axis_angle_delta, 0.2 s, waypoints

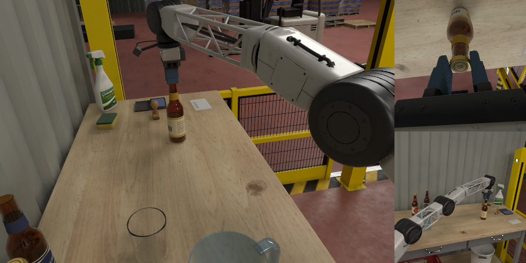R 1123 508 236, 0 0 -100, 100 3 0, 29. Camera 206 567 524, 87 -13 -47, -17 -98 -5

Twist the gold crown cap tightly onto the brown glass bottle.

rotation: 0.37 0.91 0.20 0.2; gripper: 0.0
